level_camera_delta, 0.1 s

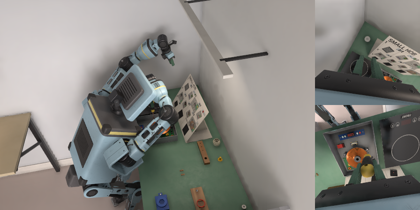R -134 1238 1329, 1 100 1, -16 -1 99, 31. L 21 1101 1605, 27 96 12, 44 -1 -90, 22. Base. Camera 1454, -5 68 73, 100 8 0

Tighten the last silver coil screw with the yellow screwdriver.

R500502497499558499491 L500500500 B500500500
